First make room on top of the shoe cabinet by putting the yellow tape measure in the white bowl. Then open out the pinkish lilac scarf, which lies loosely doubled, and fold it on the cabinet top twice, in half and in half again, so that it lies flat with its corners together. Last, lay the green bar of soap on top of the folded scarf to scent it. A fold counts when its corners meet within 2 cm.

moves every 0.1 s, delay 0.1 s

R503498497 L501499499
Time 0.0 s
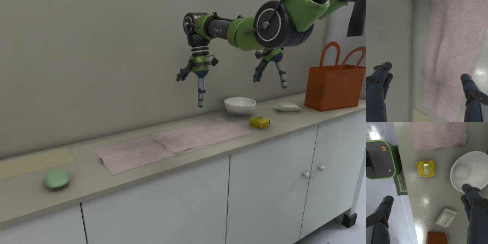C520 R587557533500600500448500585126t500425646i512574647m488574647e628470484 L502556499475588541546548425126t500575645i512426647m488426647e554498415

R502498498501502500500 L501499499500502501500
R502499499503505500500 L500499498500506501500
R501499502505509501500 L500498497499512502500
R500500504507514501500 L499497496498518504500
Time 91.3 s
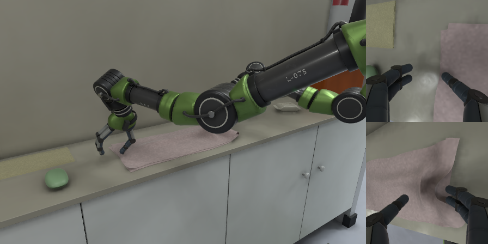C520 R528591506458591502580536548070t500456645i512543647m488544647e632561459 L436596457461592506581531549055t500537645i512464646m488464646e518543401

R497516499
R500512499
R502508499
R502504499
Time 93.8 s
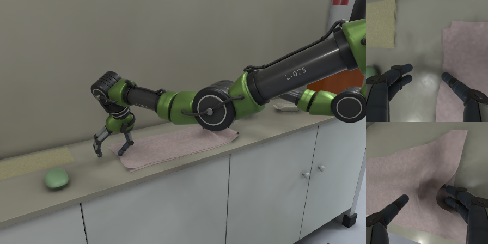C520 R526596506457590502579537548070t500456645i512543647m488543646e631560459 L434597456461592507581531550055t500537645i512464646m488464646e517541400

L490501492
L489501491
R501503499m500504501 L489501491t500501500
L489501491
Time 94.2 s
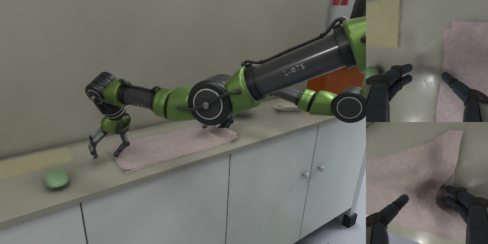C520 R526596506457590502579537549070t500456645i512543647m488542647e631560459 L431597454461592507581530550055t500537645i512464646m488464646e514538400

L490501492
L492501493
hold
Rm500505500 L498501497t500500501
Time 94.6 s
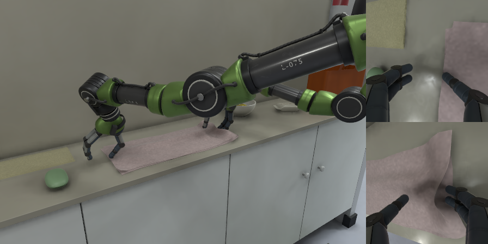C520 R526596506457590502579537548069t500456645i512543647m488542647e631560459 L427597452461592507581530550056t500538645i512464646m488464646e511533400

hold
Lt500499501
hold
Rm500506501 Lt500498500
L501502499500500502500t500498500
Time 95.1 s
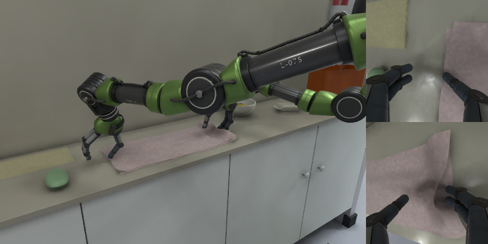C520 R526596506457590502579537548069t500456645i512543647m488542646e631560459 L427597451462592507581530550057t500538646i512464646m488464646e510531399

L501501499502501504500
R502504500m500507501 L502500498504502506500t500498500
R502505500 L502500498507503508500t500498500
L502499497507504508500
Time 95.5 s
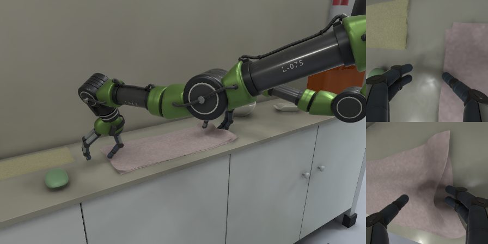C520 R526596506457590502579537548069t500456645i512543647m488542647e631560459 L427597451459591509581531549056t500537646i512464646m488464646e512535398

L500498496506503507500
L497498495504502505500
Rm500508500 L494499495
L492499495t500501500
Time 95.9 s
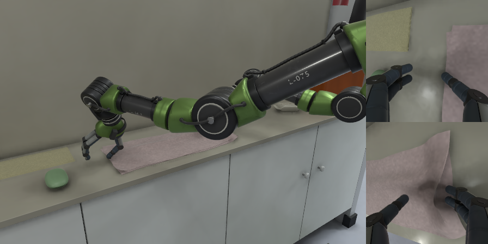C520 R526596506457590502580537548069t500456645i512543647m488542647e631560459 L426597450453587517580534549055t500536646i512464646m488464646e516544395

L491499494
L492499494
Rm500509501 L493499494
hold
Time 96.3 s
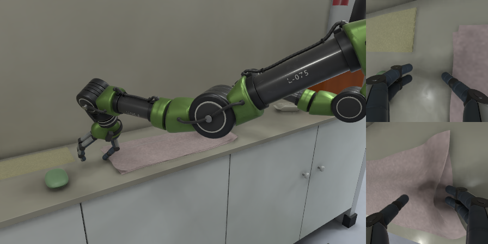C520 R526596506457590502580537548069t500456645i512543647m488542646e631560459 L423597449452586518580534549055t500537646i512464646m488464646e514542394

L498499498
hold
Rm500509501
hold
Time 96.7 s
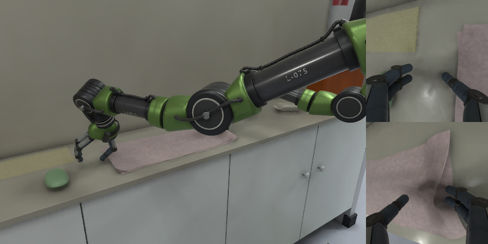C520 R526596506457590502580537548069t500456645i512543647m488542646e631560459 L421597448452586518580534549055t500537646i512464646m488464646e513541394

Rm500510501
L502498500t500504500i500496500m500496500
L503494501t500513500i500487500m500487500
L506489502t500520500i500479500m500479500
Rm500510501 L508485505501500500500t500526500i500474500m500474500
L511484507501500499500t500524500i500473500m500473500
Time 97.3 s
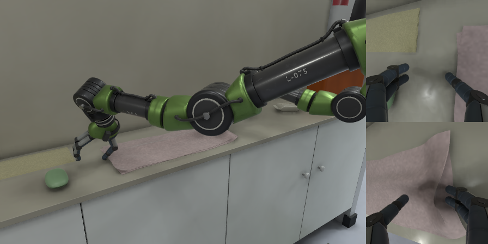C520 R526596506457590502580537548070t500456645i512543647m488542646e631560459 L422596448452586518580534549076t500547646i512454647m488454647e514541394

L513487509503500497500t500516500
Rm500511501 L514491512504500495500t500511499
L515496513505500494500
L516498515505500493500
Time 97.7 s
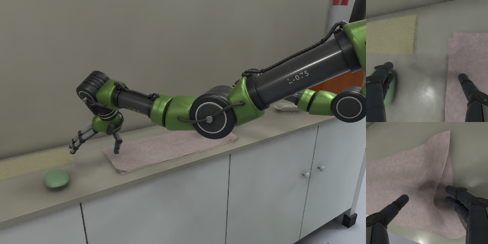C520 R526596506457590502580537548070t500456645i512543647m488542647e631560459 L425592451454587520581531550126t500571646i512428647m488427647e515543394

L517499515506501493500
L517499515506501493500
L517499515506501493500
L516499515506500493500
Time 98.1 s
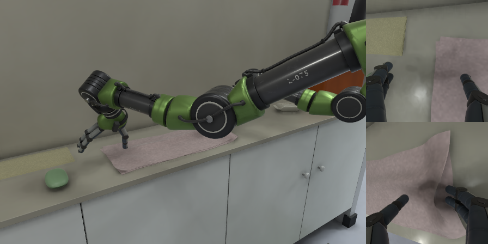C520 R526596506457590502580537548070t500456645i512543647m488543647e631560459 L431592456461589526583521551126t500575645i512427647m488427647e515543395

L516499515506500493500
Rm500511500 L516499515506500493500
L517499515506500493500
Rm500512500 L517499515506500492500
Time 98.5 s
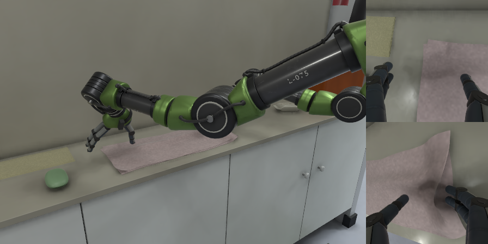C520 R526596506457590502580537548070t500456645i512543647m488543647e631560459 L436592461469589532585511552126t500575645i512427647m488427647e516543396

L517499515505500492500
L516499515505500493500
L516499515506500493500
L516500514506500493500
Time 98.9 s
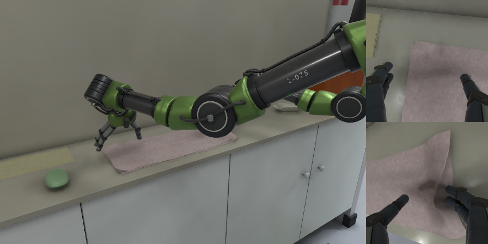C520 R526596506457590502580537548070t500456645i512543647m488543647e631560459 L441592466476590537585501552126t500575645i512427647m488427647e516543397

L515502513505501494500
L512505510504501495500
L508508507
L505511503
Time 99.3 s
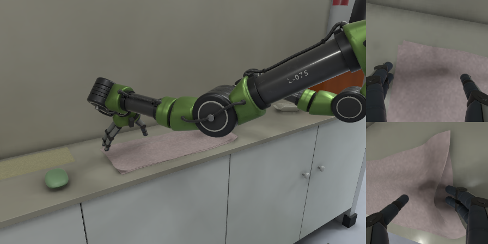C520 R526596506457590502580537548070t500456645i512543647m488543647e631560459 L446592470483589542585492552126t500575645i512427647m488427647e517543397

L503511501
L502509500
L500506499
L499504499
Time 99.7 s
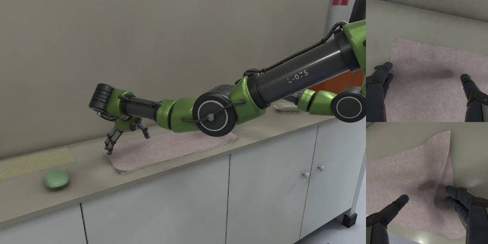C520 R526596506457590502580537548070t500456645i512543647m488543647e631560459 L446596471484589543585490552126t500575645i512427647m488427647e517543397

Rm500512500 L497501497
L495500496
L493499495
L493499494
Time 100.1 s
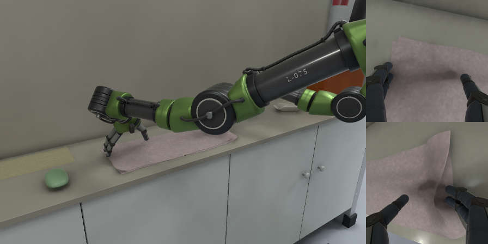C520 R526596506457590502580537548070t500456645i512543647m488543647e631560459 L445597471484589543585490552126t500575645i512427647m488427647e516542397

L494499495
L495499495
hold
L500499498
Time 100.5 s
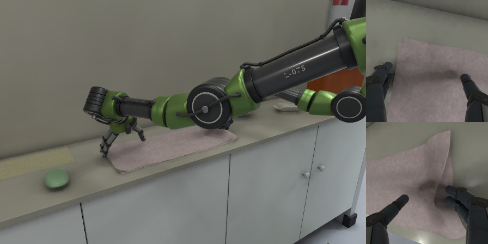C520 R526596506457590502580537548070t500456645i512543647m488543647e631560459 L443597469484589544585490551126t500575645i512427647m488427647e513538397

hold
Rm500513500
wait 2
L502492500t500494500i500505500m500505500
L501485500500499500500
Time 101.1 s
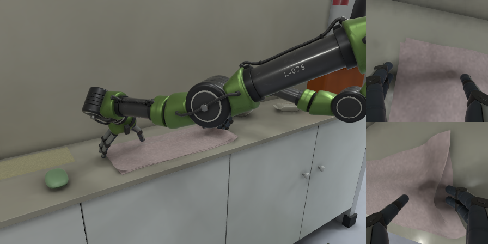C520 R526596506457590502580537548070t500456645i512543647m488543646e631560459 L442597469484589543585490552126t500575645i512427647m488427647e513538397

L500479499500497500500t500498501i500501500m500501500
L499480498499493501500t500493502i500505501m500505501
L495485497498487502500t500499500i500501500m500501500
L492492496496482503500m500501500
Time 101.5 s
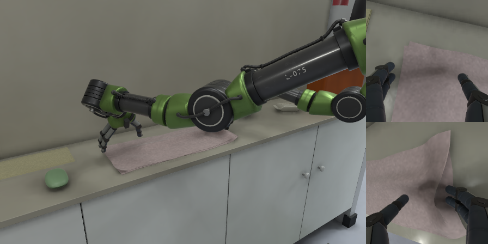C520 R526596506457590502580537548070t500456645i512543647m488543646e631560459 L441592468482589542583491556118t500568647i512432647m488432647e514540397

L490497496496478503500i500499499
L490498495496477503500t500502499
L490499495496476504500
L489499495496476504500
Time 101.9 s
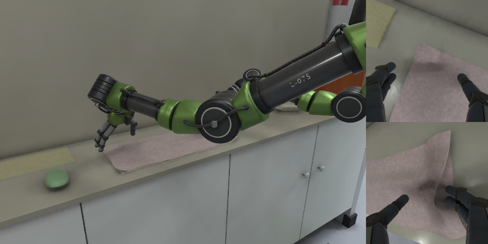C520 R526596506457590502579537548070t500456645i512543647m488543646e631560459 L437590467470590532567496574119t500569645i512433647m488432647e518546396

L489500496495476504500
L488500496495476504500
L488499496495476504500
L489499496496476504500
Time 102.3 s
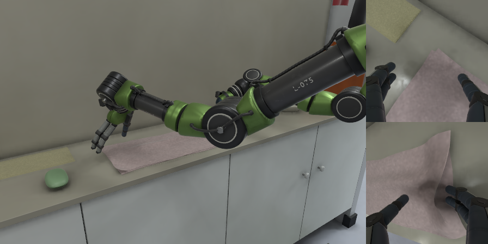C520 R526596506457590502579537548070t500456645i512543647m488543646e631560459 L433591465460590517545503589120t500569645i512432647m488432647e522550397

L489499496496476504500
L488500495495476504500
L488500496495477504500
L488501496495477504500
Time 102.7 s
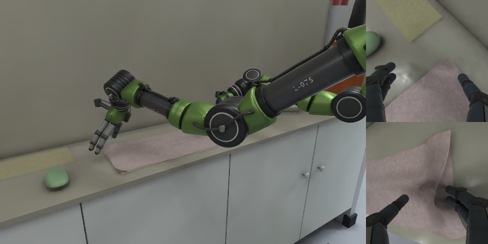C520 R526596506457590502579537548070t500456645i512543647m488543646e631560459 L429591463454589501519509598120t500569645i512432647m488432647e524551399

L489503497496480504500
L491506499497484503500
L493512501498490502500
L495515502
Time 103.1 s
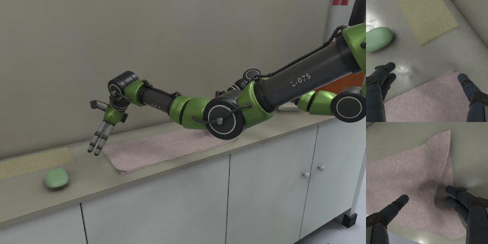C520 R526596506457590502579537548070t500456645i512543647m488543646e631560459 L425593462452587487497513599120t500569645i512432647m488432647e524548403

L497514503
L499511502
L500507501
L501504500
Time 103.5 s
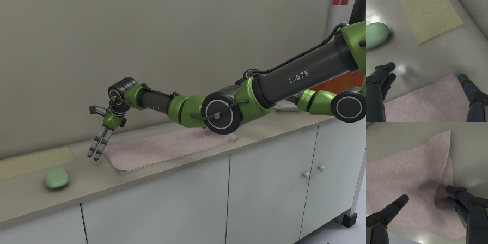C520 R526596506457590502580537548070t500456645i512543647m488543646e631560459 L423597462452587485494514599120t500569645i512432647m488432647e523545404

hold
hold
hold
L500499499
L498499498
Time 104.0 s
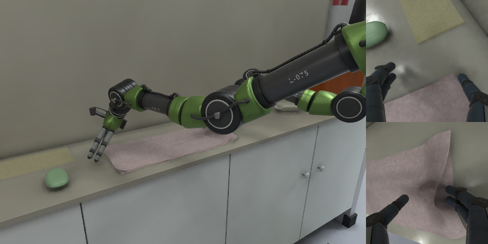C520 R526596506457590502579537548070t500456645i512543647m488543646e631560459 L423598462452587485494514599120t500569645i512432647m488432647e523545404

L496499497
L494499496
L493499495
L493499494
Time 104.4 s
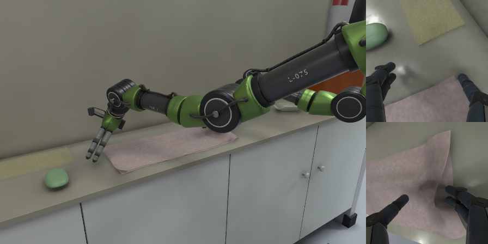C520 R526596506457590502579537548070t500456645i512543647m488543646e631560459 L422598462452587485494514599120t500569645i512432647m488432647e521544404

L494499493
L494498493
Rm500513501 L496498493
L498499492
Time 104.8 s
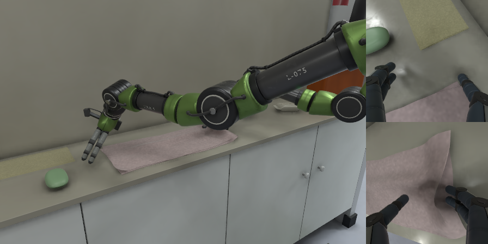C520 R526596506457590502580537548070t500456645i512543647m488543646e631560459 L419598460452587485494514599120t500569645i512432647m488432647e520542404

L500499492
Rm500513500 L501500493
L501499495
hold
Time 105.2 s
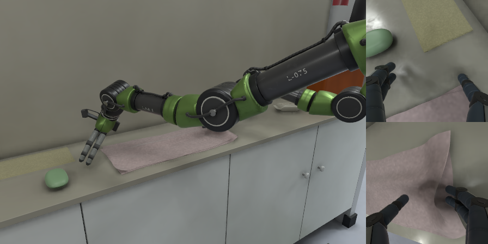C520 R526596506457590502580537548070t500456645i512543647m488543647e631560459 L418598457452587485494514599120t500569645i512432647m488432647e519543402

hold
hold
L503496503
L506493506
L510491510
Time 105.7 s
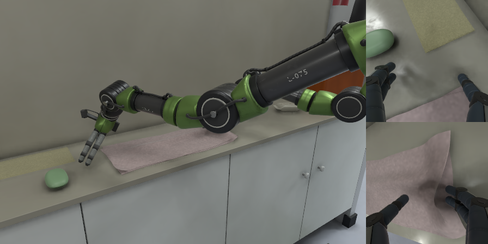C520 R526596506457590502580537548070t500456645i512543647m488543647e631560459 L418598457452587485494514599120t500569645i512432647m488432647e520543402

L513493513
L514497514
Rm500513499 L514500513
L511503509
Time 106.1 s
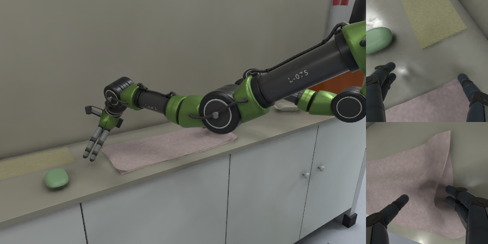C520 R526596506457590502580537548070t500456645i512543647m488543647e631560459 L421596460452587485494514599120t500569645i512432647m488432647e522544404

L507506505
L503507502
L502506501
Rm500513500
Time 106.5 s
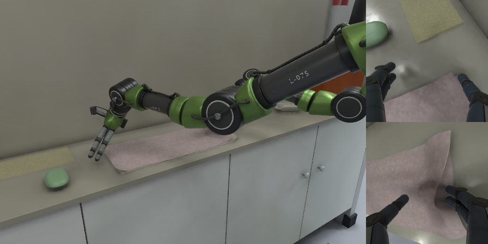C520 R526596506457590502579537548070t500456645i512543647m488543646e631560459 L424598463452587485494514599120t500569645i512432647m488432647e523545405

hold
hold
L500501498
L498501497
L495501496
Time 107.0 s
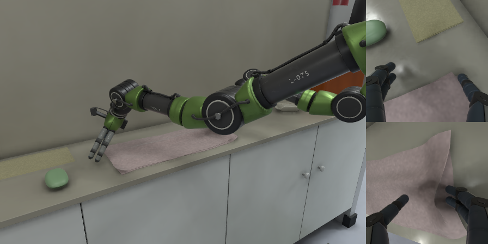C520 R526596506457590502579537548070t500456645i512543647m488543646e631560459 L424599463452587485494513599120t500569645i512432647m488432647e523545405

Rm500512501 L494501495t500500501
L493501494t500499501
L492500493
L492501492
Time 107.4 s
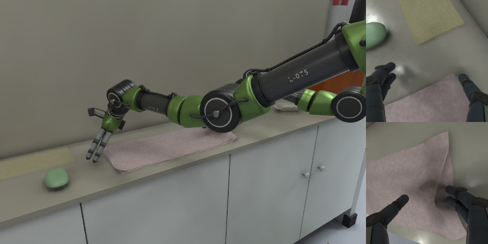C520 R526596506457590502579537548070t500456645i512543647m488543646e631560459 L422599462452587486494513599121t500571645i512432647m488432647e521544404

L493501492t500497501
L495501491
L497501491
L499501491t500497501
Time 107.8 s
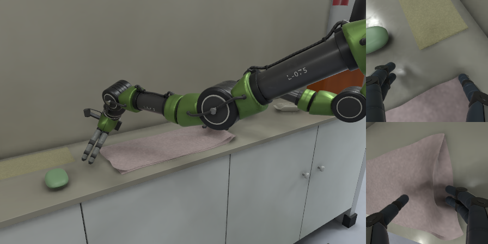C520 R526596506457590502579537548070t500456645i512543647m488543647e631560459 L419599460452587486494513599121t500571645i512432647m488432647e520542404

L500501492
L501501493t500496501
hold
hold
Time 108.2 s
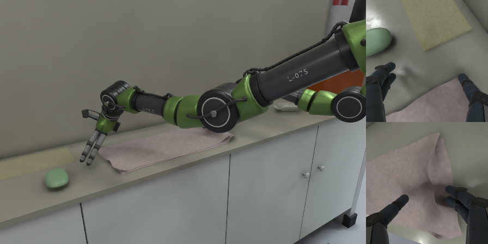C520 R526596506457590502579537548070t500456645i512543647m488543647e631560459 L418599458452587486494513599120t500570645i512432647m488432647e520543402

hold
hold
R504502500 L501498499
R506497501 L501493498
R510489502 L500486494
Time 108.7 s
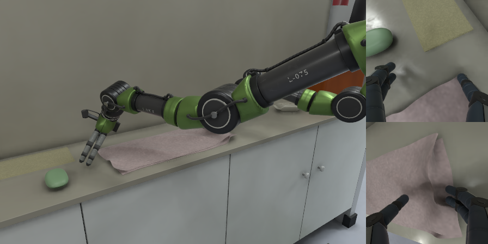C520 R526596506457590502579537548070t500456645i512543647m488544647e631560459 L418599457452587486494513599119t500568646i512432647m488432647e520544402

R514482503500501502500 L500479489t500500501
R523477505501502505500m500505499 L500474482t500502500
R532476507502504509500m500493499 L499473476t500502499
R544481510503507513500m500490499 L499476476
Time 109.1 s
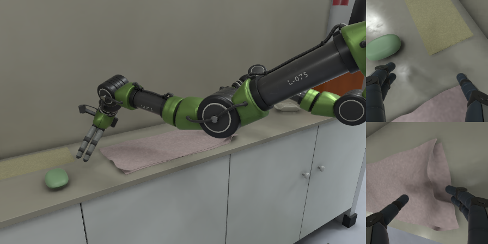C520 R531591508455589503579539547075t500456645i512543647m488554647e634562459 L418593454452587485494514599119t500568646i512432647m488432647e520546400

R552485513504509516500m500490500 L499482480
R557487515504510519500 L500489488
R558488516504510520500 L501494494
R559488515504510520500
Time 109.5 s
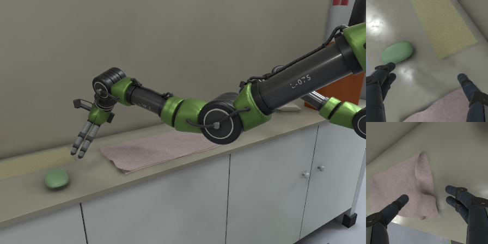C520 R547585512440579512575551542070t500456645i512543647m488544647e648573453 L417587448452587485494514599119t500569645i512432647m488432647e520548397

R559489515505510520500
R559489515505511520500
R559489515505511520500
R557489515504511520500
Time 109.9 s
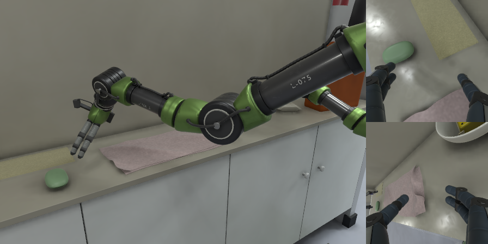C520 R565581517426563523567565537070t500456645i512543647m488543647e663581443 L417587447452587485494514599119t500569645i512432647m488432647e520548397

R554489515504510519500
R545491512503508515500
R534494509503506511500
R520496505502504507500
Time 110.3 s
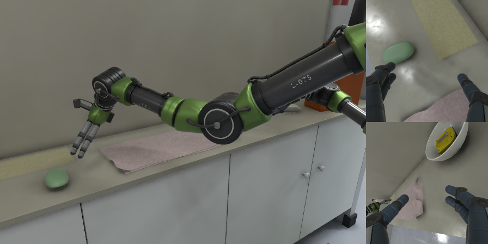C520 R581577522418546534557576533070t500456645i512543647m488543647e673584433 L417587447452587485494514599119t500569645i512432647m488432647e520548397

hold
R504499501
hold
hold
hold
